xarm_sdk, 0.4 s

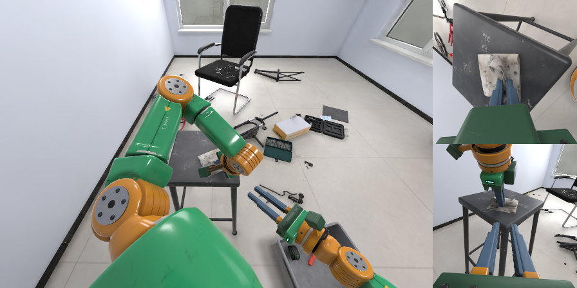R 312 100 696, 8 97 -25, 100 -8 -1, 20. L 313 261 678, 16 53 -83, -23 -80 -55, 5. Head 46 49. Camera 107 57 1121, 46 47 -75, 72 -70 0
right.set_servo_cartesian([312.4, 100.5, 695.9, -177.4, -75.6, 82.7])
right.set_gripper_position(211)
left.set_servo_cartesian([312.7, 260.6, 678.3, -146.5, -0.4, -16.2])
left.set_gripper_position(53)
head.move(45.7, 48.6)

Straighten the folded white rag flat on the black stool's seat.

right.set_servo_cartesian([312.5, 100.3, 695.9, -177.4, -75.6, 82.7])
left.set_servo_cartesian([306.4, 245.7, 684.6, -148.2, -0.3, -16.2])
left.set_gripper_position(166)
